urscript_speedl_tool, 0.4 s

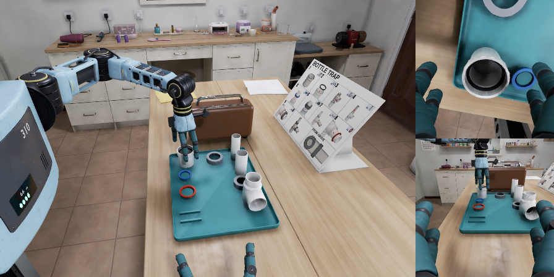R 14 467 288, -16 0 99, 99 0 16, 112, tips 19 -66 131, 19 66 131, -19 66 131, -19 -66 131. L -81 529 750, 0 100 0, 39 0 -92, 107, tips 19 62 132, 19 -62 131, -19 -62 131, -19 62 132. Base. Camera 608, 0 55 83, 100 1 0

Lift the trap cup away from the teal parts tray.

speedl(in_tool([0.000, 0.000, 0.000, 0.00, 0.00, 0.00]), a=5) # right
rq_move(0) # right
set_thumb([0.000, 0.000, 0.000]) # right
set_index([0.000, 0.000, 0.000]) # right
set_middle([0.000, 0.000, 0.000]) # right
set_ring([0.000, 0.000, 0.000]) # right
speedl(in_tool([0.000, 0.000, 0.000, 0.00, 0.00, 0.01]), a=5) # left
rq_move(44) # left
set_thumb([0.000, -0.025, -0.002]) # left
set_index([0.000, 0.024, -0.002]) # left
set_middle([0.000, 0.025, -0.002]) # left
set_ring([0.000, -0.021, -0.002]) # left
set_base([0.000, 0.000, 0.000])
